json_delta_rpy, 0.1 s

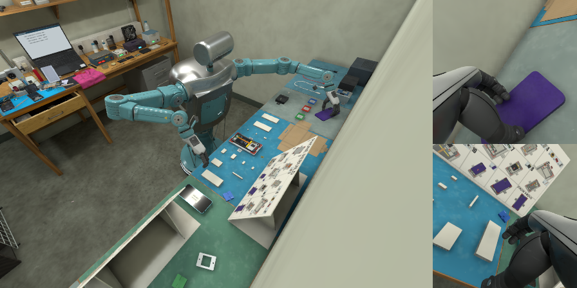R 473 -325 96, 0 0 -100, 100 0 0, 75, tips 15 2 124, 21 91 125, 4 92 125. L 636 582 20, 2 0 -100, -98 18 -2, 51, tips 15 -14 125, 21 -78 125, 4 -82 125. Base. Camera 999 -622 846, -54 41 -73, 63 78 -2

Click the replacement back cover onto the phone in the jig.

{"left": {"position": {"x": -0.1, "y": 0.5, "z": -0.6}, "rotation": {"roll": 0.0, "pitch": 0.2, "yaw": 0.0}, "grip": 0.43, "thumb": {"thumb_x": 0.0, "thumb_y": -1.4, "thumb_z": -0.4}, "index": {"index_x": 0.0, "index_y": 1.6, "index_z": -0.5}, "middle": {"middle_x": 0.0, "middle_y": 1.5, "middle_z": -0.5}}}
